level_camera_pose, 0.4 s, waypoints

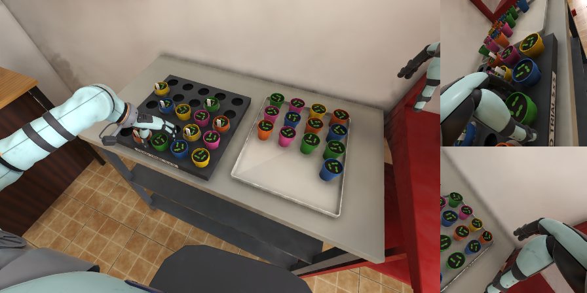R 358 262 317, 0 100 0, 26 0 97, 81, tips 13 -10 103, 18 89 104, 3 89 105. L -191 493 375, 0 100 0, -94 0 -34, 68, tips 12 1 104, 18 -79 105, 3 -80 105. Base. Head 15 50. Camera 550, -2 81 58, 100 2 0
R590565329500600500526500597081t500500500i500500500m500500500 L452623344500600500406500466068t500500500i500500500m500500500 B500500500 E500500

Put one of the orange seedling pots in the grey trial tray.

L455609345500600500406500466068
